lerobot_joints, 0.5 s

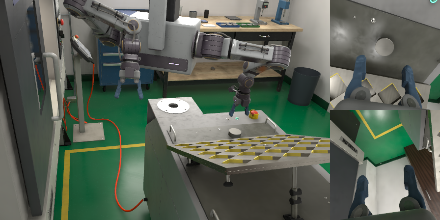R joints 129 13 77 130 68 1 9, 329 -34 1242, 45 13 -88, -31 95 -2, 72. L joints 114 89 -80 122 -59 17 -88, -127 385 1012, 0 0 -100, -47 88 0, 72. Torso joints 706. Base. Camera 1287 310 1738, -86 -19 -47, -24 97 6
{"right_j1.pos": 128.8, "right_j2.pos": 13.1, "right_j3.pos": 76.6, "right_j4.pos": 129.9, "right_j5.pos": 67.8, "right_j6.pos": 1.2, "right_j7.pos": 9.5, "right_grip.pos": 100, "left_j1.pos": 114.1, "left_j2.pos": 88.9, "left_j3.pos": -79.6, "left_j4.pos": 121.8, "left_j5.pos": -59.3, "left_j6.pos": 17.0, "left_j7.pos": -88.1, "left_grip.pos": 100, "t1.pos": 705.6, "forward.pos": 0.0, "left.pos": 0.0, "turn_left.pos": 0.0}

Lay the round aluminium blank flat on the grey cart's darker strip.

{"right_j1.pos": 128.8, "right_j2.pos": 13.1, "right_j3.pos": 76.7, "right_j4.pos": 129.8, "right_j5.pos": 67.9, "right_j6.pos": 1.1, "right_j7.pos": 9.4, "right_grip.pos": 100, "left_j1.pos": 113.3, "left_j2.pos": 88.8, "left_j3.pos": -80.2, "left_j4.pos": 122.3, "left_j5.pos": -60.9, "left_j6.pos": 16.4, "left_j7.pos": -88.8, "left_grip.pos": 100, "t1.pos": 705.6, "forward.pos": 0.0, "left.pos": 0.0, "turn_left.pos": 0.0}
